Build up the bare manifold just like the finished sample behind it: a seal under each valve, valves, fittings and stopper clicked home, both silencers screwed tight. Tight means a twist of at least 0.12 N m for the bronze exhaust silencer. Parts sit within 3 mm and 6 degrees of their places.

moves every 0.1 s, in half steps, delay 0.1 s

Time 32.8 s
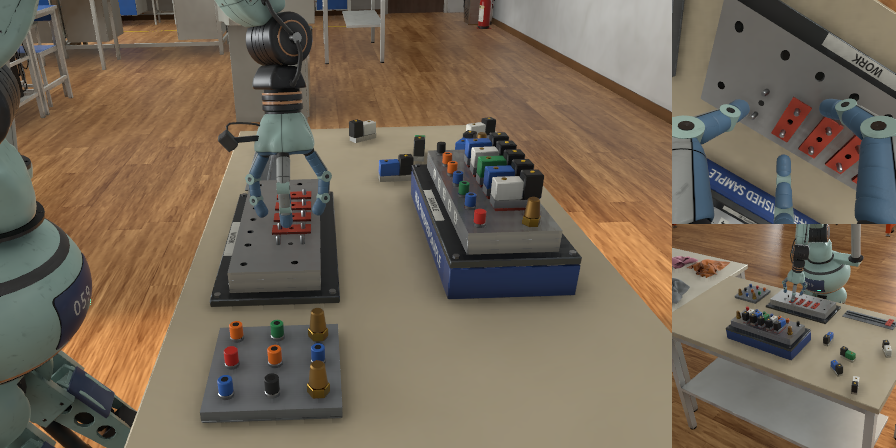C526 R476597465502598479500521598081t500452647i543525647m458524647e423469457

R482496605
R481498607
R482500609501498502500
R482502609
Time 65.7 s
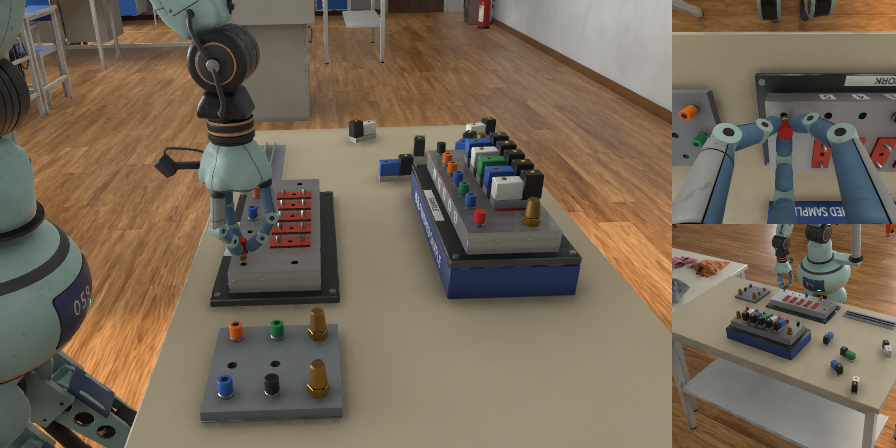C526 R462598438500600500547500588010t500488646i512507646m489507646e414463443

R499510498
R500512500
R500512500
R500514500
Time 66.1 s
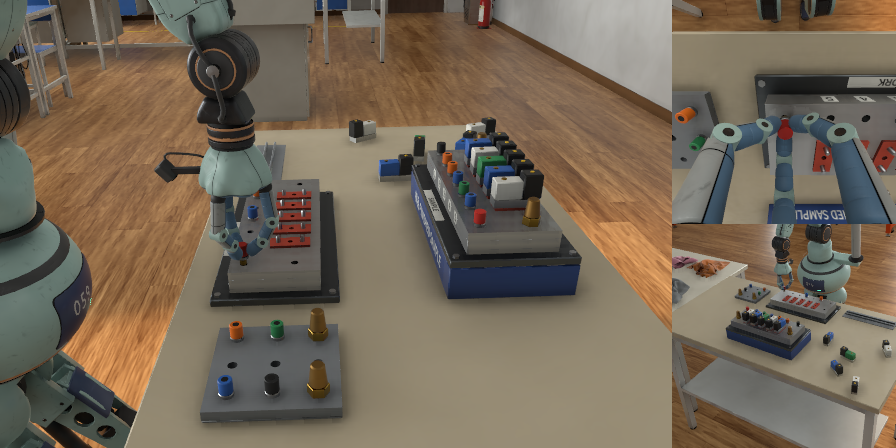C526 R462600438500600500547500588010t500488646i512507646m489507646e416464443

R500516500
R500514500
hold
hold
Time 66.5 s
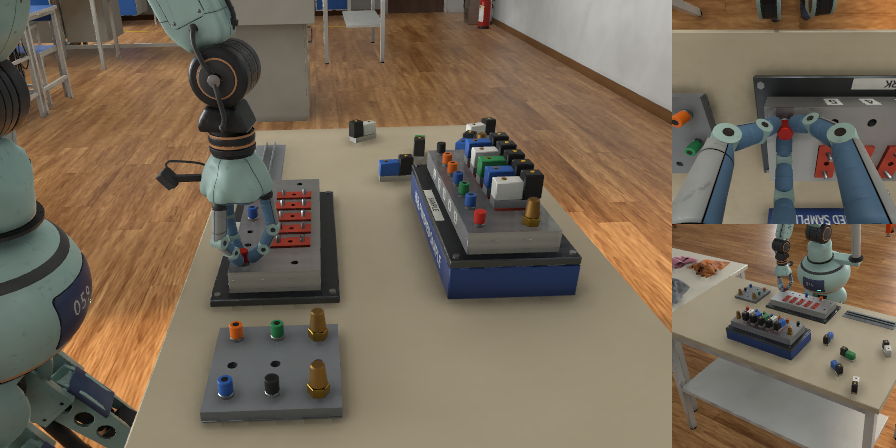C526 R462602438500600500547500588010t500488646i512507645m489506645e418465443

R500502500
R500496500
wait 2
Rt500510495i488493493m512493493
Rt500503498i496497498m504498498
R500494500t500499500i501500500m499501500
R500486500t500497500i503502500m497502500
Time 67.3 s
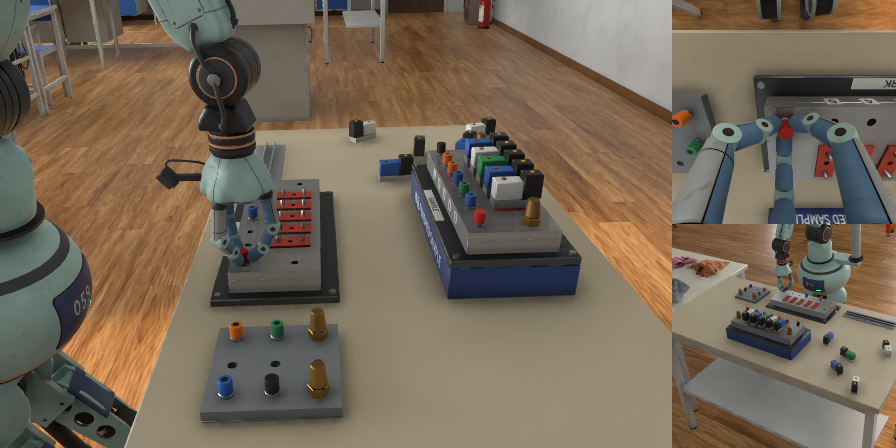C526 R462602438500600500547500588011t500488646i512507646m489507646e418465443

R504472490t500495500i504502500m496502500
R511462474500498500500t500493500i505503500m494503500
R520468453500488500500i505503500m496502500
R527482439500478500500i502501500
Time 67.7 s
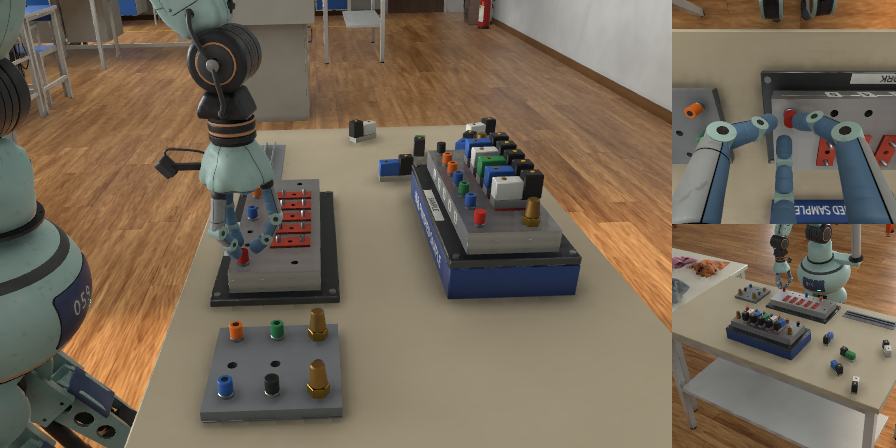C526 R463596435500600500547500588021t500482646i517510646m485509646e414463442

R530492436498470501500
R528496437498466501500
R527500439500464500500
R527504439500464500500
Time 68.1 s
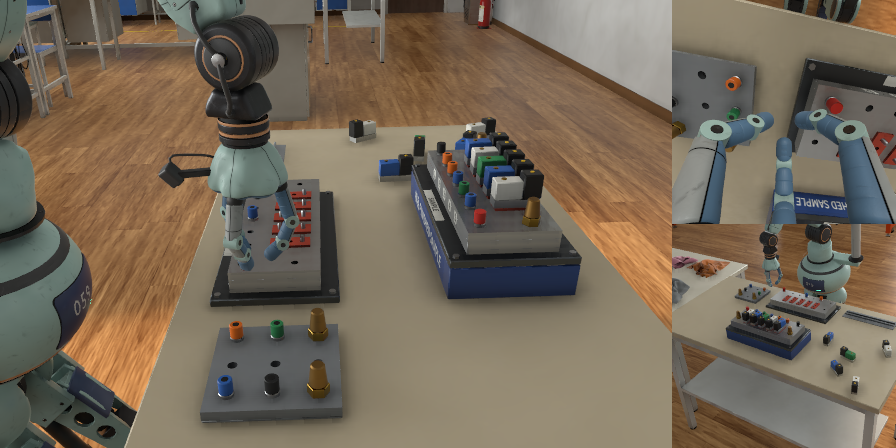C526 R469594421500600500527500596026t500479646i519511646m482510646e416464438

R527508439499466498500
R525514440499468498500
R519526456498480501500
R512534471498490501500
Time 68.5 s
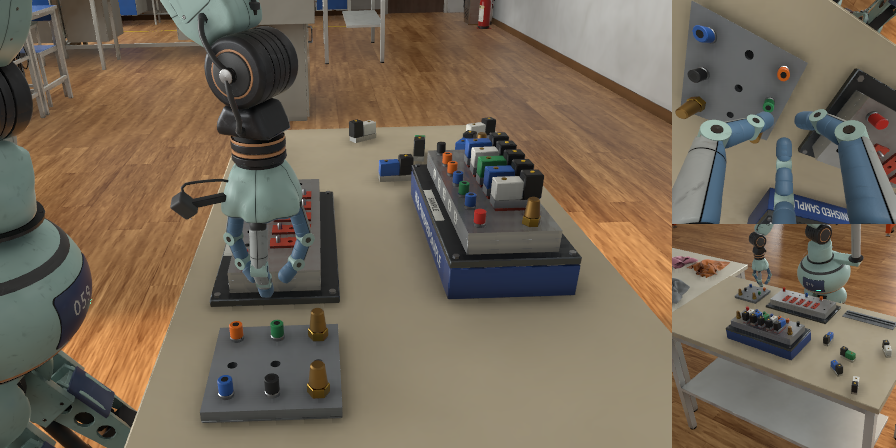C526 R475595408500600501501499600026t500479646i519511646m482510646e422468432

R505524487
R503508497499500498500
hold
hold
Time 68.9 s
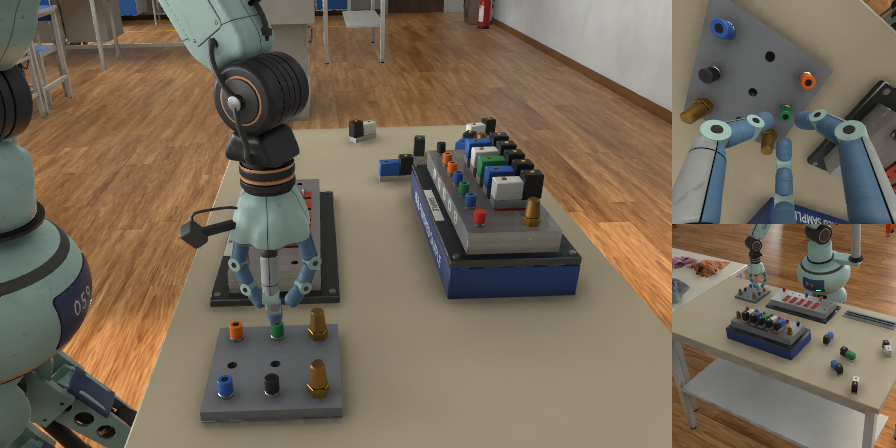C526 R477600404500600500497500600026t500479646i519511646m482510646e427471429

R499518503
R500536504
R501540502
R501534502
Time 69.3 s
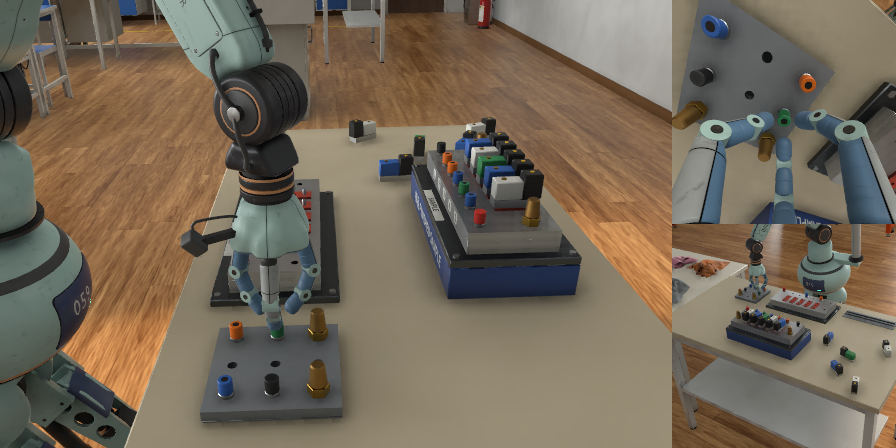C526 R477604405500600500497500600026t500479646i519511646m482510646e429473428

R500520500
hold
hold
hold
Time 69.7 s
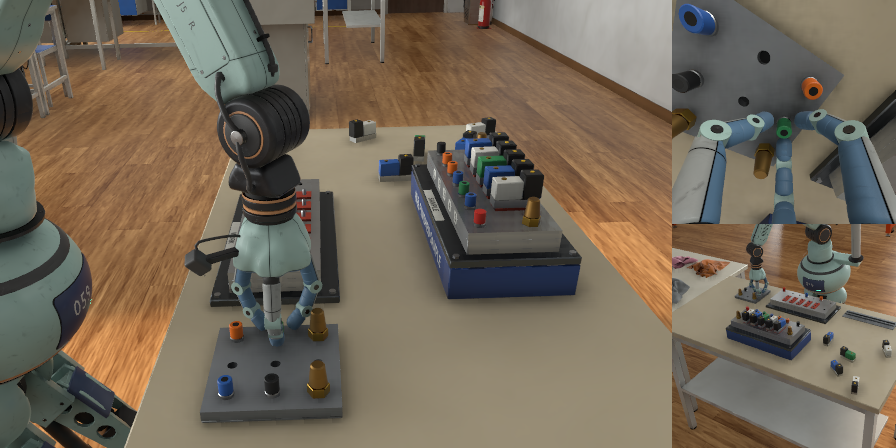C526 R477609405500600500497500600026t500479646i519511646m482510646e432475427

Rt500505500i497498500m503498500
hold
Ri497498500
Rt500505500i496498500m503498500
Rm503498500
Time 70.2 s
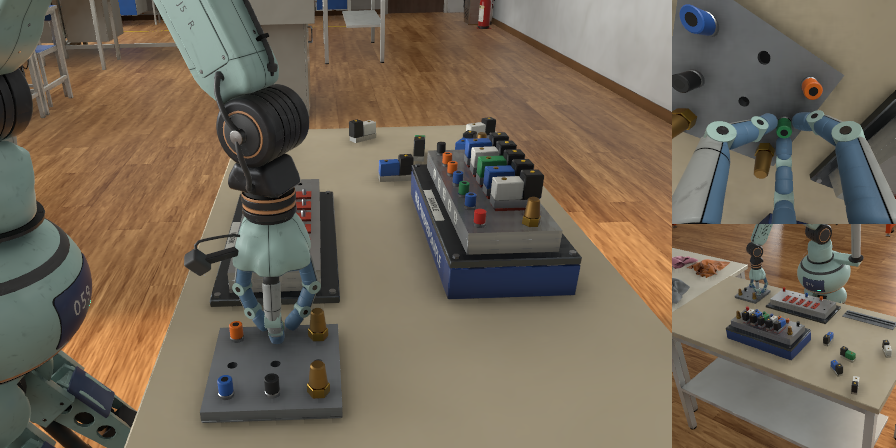C526 R477609405500600500497500600019t500484646i516509646m485509646e432475427

Rt500505500i496498500
Rt500499500i496498500m503498500
Rt500499500i501500500m504498500
R501492502t500506497i494496497m505497497
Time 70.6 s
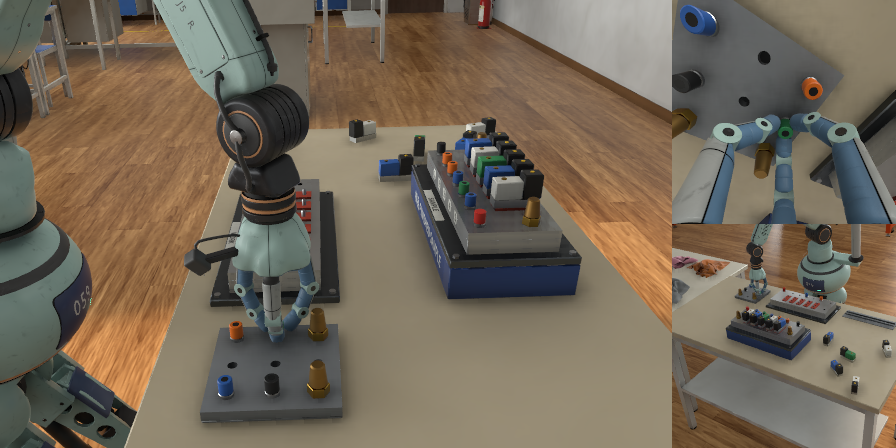C526 R477609405500600500497500600013t500487647i513508647m487507646e432475427

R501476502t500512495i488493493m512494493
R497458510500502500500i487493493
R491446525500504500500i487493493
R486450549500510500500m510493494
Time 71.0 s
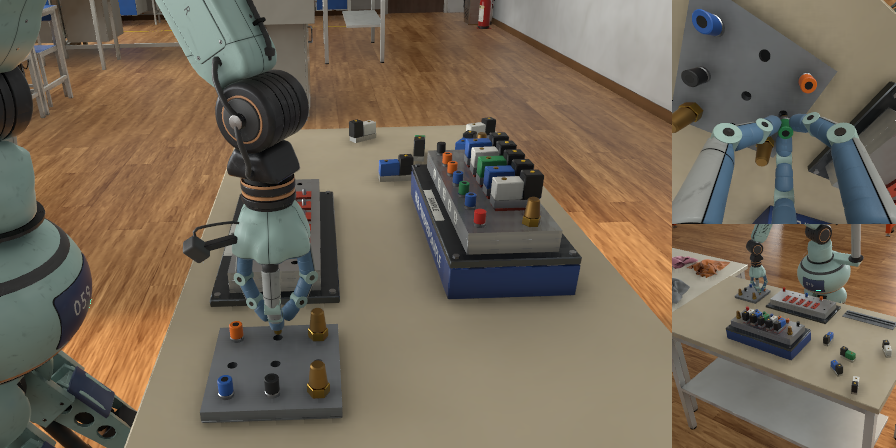C526 R477604406500600500497500600011t500488646i513507646m489507646e428473429

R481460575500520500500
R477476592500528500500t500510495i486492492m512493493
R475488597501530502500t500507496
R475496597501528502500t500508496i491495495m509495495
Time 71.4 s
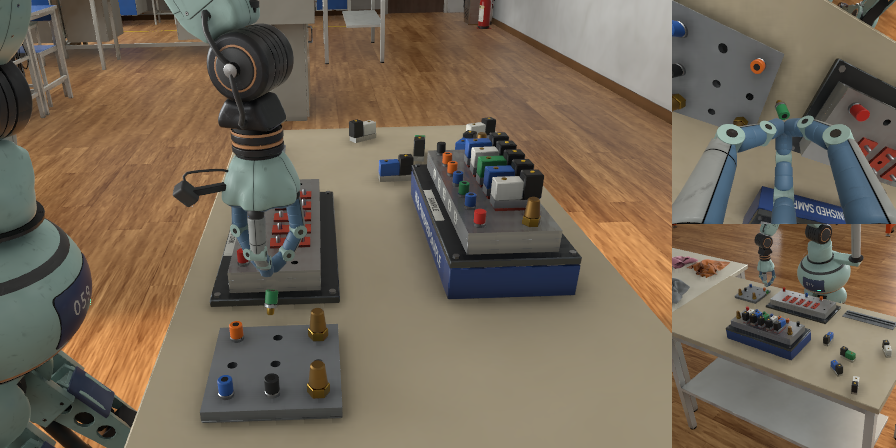C526 R473595420501600499511501599000t500493644i506504643m493503643e419466437

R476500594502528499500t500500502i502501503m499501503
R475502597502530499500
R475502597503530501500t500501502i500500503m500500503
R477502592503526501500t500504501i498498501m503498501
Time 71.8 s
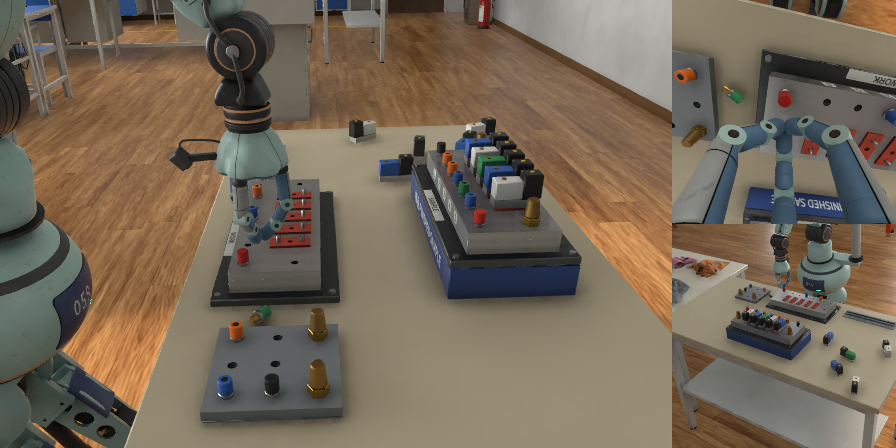C526 R467595442500600499533501594001t500492646i508505646m492505646e414463445

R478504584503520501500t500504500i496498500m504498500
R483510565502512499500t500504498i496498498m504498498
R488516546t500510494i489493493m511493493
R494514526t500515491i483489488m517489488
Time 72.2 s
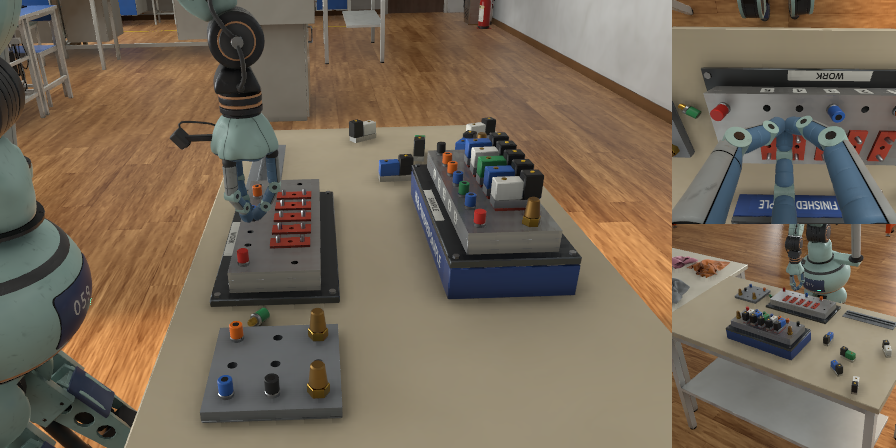C526 R462596460500600499547501588000t500493648i507505647m493505648e412462450

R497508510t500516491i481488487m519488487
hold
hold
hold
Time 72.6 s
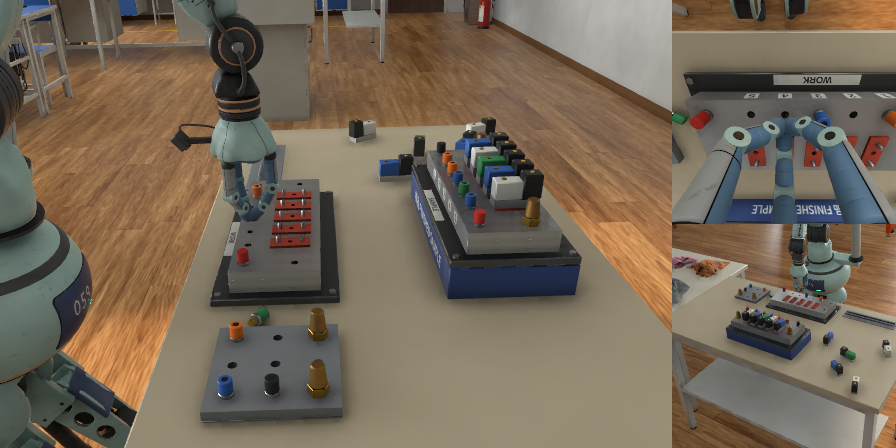C526 R461598463500600500547500588000t500494647i506504646m494504647e414463451

R503490486t500513492i485491489m516491489
R505480465t500501497i496497495m504497495
R508482441500506500500t500488499i509505499m491505499
R510488418501512502500t500484500i513507500m487507500
